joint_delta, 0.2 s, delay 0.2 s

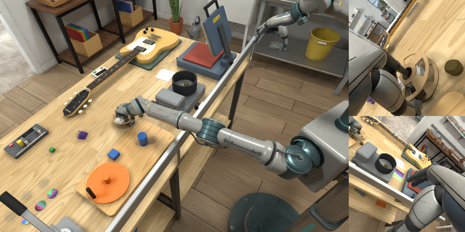R joints 148 28 86 85 81 108 -171, 433 0 1280, 0 0 -100, 94 33 0, 93, tips 15 -10 122, 24 103 119, 6 105 123, -8 32 79, -18 32 70. L joints 104 37 24 26 -24 -39 -1, 733 568 900, 10 19 -98, -96 -25 -14, 35, tips 15 -9 122, 16 -82 123, 7 -36 86, -9 -31 78, -18 -32 70. Torso joints 727. Camera -65 728 1782, 58 -32 -75, -53 -85 -4

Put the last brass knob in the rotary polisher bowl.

Rt500500500i500500500m500500500r500500500l500500500 L556491474543523444623499t500498500i499501500m500500500r500500499l500500500
